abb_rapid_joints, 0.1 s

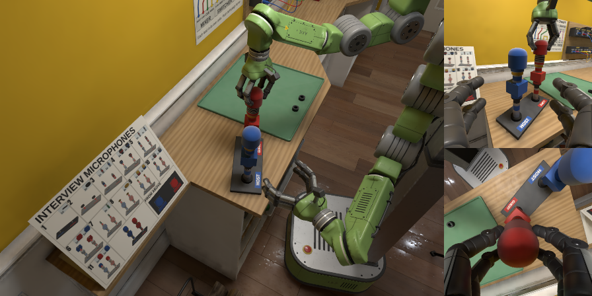R joints -28 -2 75 41 119 149 100, 486 21 273, 0 0 -100, 67 74 0, 38, tips 19 -27 146, 18 28 146, -18 28 146, -18 -27 146. L joints 67 -19 21 78 145 -147 48, 366 276 205, 70 -71 0, -71 -70 0, 100, tips 19 58 147, 18 -58 146, -18 -58 147, -18 58 147. Torso joints 837. Base. Camera 435 830 946, 12 -64 -76, -98 -20 0
T_ROB_R: MoveAbsJ [-28.3,-2.4,74.9,40.5,119.3,148.6,99.9], vmax, fine, tool0;
T_ROB_R: g_MoveTo 38.3;
T_ROB_R: Set_thumb [19.3,-26.5,145.9];
T_ROB_R: Set_index [18.4,27.8,146.1];
T_ROB_R: Set_middle [-18.4,27.6,146.0];
T_ROB_R: Set_ring [-18.4,-27.4,146.3];
T_ROB_L: MoveAbsJ [67.2,-19.5,21.2,77.8,145.0,-146.9,48.0], vmax, fine, tool0;
T_ROB_L: g_MoveTo 100.0;
T_ROB_L: Set_thumb [18.8,58.3,146.8];
T_ROB_L: Set_index [18.4,-57.8,146.5];
T_ROB_L: Set_middle [-18.4,-58.0,146.8];
T_ROB_L: Set_ring [-18.4,58.5,146.7];
Set_torso [836.6];
Set_base [0.0,0.0,0.0];

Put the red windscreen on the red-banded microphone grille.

T_ROB_R: MoveAbsJ [-28.3,-2.4,73.9,41.2,119.8,147.9,100.5], vmax, fine, tool0;
T_ROB_R: g_MoveTo 23.3;
T_ROB_R: Set_thumb [18.7,-10.5,140.5];
T_ROB_R: Set_index [20.4,1.8,137.1];
T_ROB_R: Set_middle [-16.4,2.6,138.0];
T_ROB_R: Set_ring [-16.4,-1.4,137.3];
T_ROB_L: g_MoveTo 100.1;
T_ROB_L: Set_thumb [18.9,58.3,146.8];
T_ROB_L: Set_index [18.4,-57.9,146.8];
T_ROB_L: Set_middle [-18.4,-58.5,146.7];
T_ROB_L: Set_ring [-18.4,58.2,146.7];
Set_base [0.1,0.1,0.0];
